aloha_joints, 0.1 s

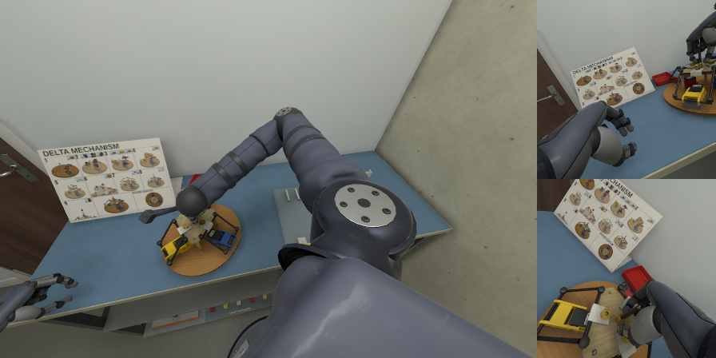R joints 83 49 -107 123 36 -82 114, 494 -196 132, 4 8 -100, 89 -46 0, 7, tips 14 31 124, 15 62 125, 7 43 70, -10 40 62, -22 40 56. L joints 44 39 -51 74 106 -45 -40, 611 144 101, -1 -47 -88, -68 65 -34, 16, tips 15 -31 124, 24 -62 125, 6 -63 125, -10 -40 66, -21 -39 59. Torso joints 799. Base. Head -55 46. Camera 96 -67 662, 40 -57 -72, -82 -57 0
[0.767, 0.683, -0.887, 1.289, 1.848, -0.777, -0.700, 0.17, 0.015, -0.031, 0.124, 0.024, -0.062, 0.125, 0.006, -0.063, 0.125, -0.010, -0.040, 0.066, -0.021, -0.039, 0.059, 1.451, 0.852, -1.866, 2.139, 0.636, -1.425, 1.994, 0.08, 0.014, 0.031, 0.124, 0.015, 0.062, 0.125, 0.007, 0.043, 0.070, -0.010, 0.040, 0.062, -0.022, 0.040, 0.056, 0.799, 0.000, 0.000, 0.000, -0.968, 0.798]

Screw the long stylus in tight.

[0.766, 0.683, -0.887, 1.287, 1.848, -0.776, -0.701, 0.17, 0.015, -0.031, 0.125, 0.024, -0.063, 0.125, 0.006, -0.063, 0.125, -0.010, -0.040, 0.066, -0.021, -0.039, 0.059, 1.509, 0.998, -1.935, 2.135, 0.635, -1.009, 1.530, 0.09, 0.015, 0.030, 0.124, 0.015, 0.063, 0.125, 0.007, 0.044, 0.073, -0.010, 0.040, 0.065, -0.021, 0.039, 0.059, 0.800, 0.000, 0.000, 0.000, -0.967, 0.798]
